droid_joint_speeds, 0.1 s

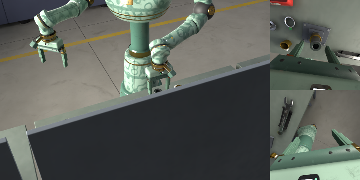R joints 8 1 5 91 42 -122 37, 379 -276 1091, 0 0 -100, 0 -100 0, 110. L joints 2 19 -28 88 47 -96 100, 313 213 1010, 1 0 -100, 70 -72 1, 72. Torso joints 708. Base. Camera 1418 590 1927, -72 -32 -62, -38 92 -4

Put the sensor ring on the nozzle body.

[-0.02, -0.02, -0.01, 0.04, -0.01, -0.02, 0.02, 0.00, -0.43, 0.47, 0.28, 0.48, 0.25, 0.05, -0.14, 0.34, 0.000, 0.000, 0.000, 0.00]
